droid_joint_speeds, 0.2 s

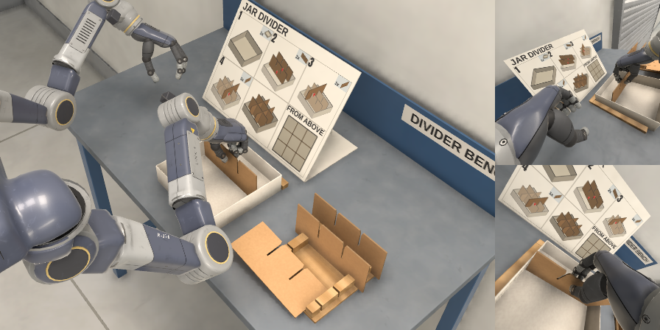R joints 8 51 -60 82 10 -87 55, 579 -24 83, 5 -5 -100, 100 -8 6, 8, tips 15 35 125, 24 58 125, 6 58 125, -10 41 64, -21 39 59. L joints 19 56 5 58 46 -102 -34, 601 234 162, -17 -41 -89, -82 57 -11, 41, tips 15 -19 124, 21 -75 125, 4 -75 125, -12 -76 122, -27 -78 109. Torso joints 606. Base. Camera -67 -786 1074, 47 51 -72, 74 -68 0

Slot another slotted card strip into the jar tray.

[0.00, 0.01, 0.01, 0.00, 0.01, -0.01, -0.01, 0.87, 0.000, -0.023, 0.000, 0.000, 0.016, -0.003, 0.000, 0.020, 0.000, 0.000, 0.000, 0.005, 0.000, 0.000, 0.000, 0.00, 0.00, 0.00, 0.00, 0.00, 0.00, 0.00, 0.57, 0.000, 0.000, 0.000, 0.000, 0.000, 0.000, 0.000, 0.000, 0.000, 0.000, 0.000, 0.000, 0.000, 0.000, 0.000, 0.000, 0.000, 0.000, 0.00]
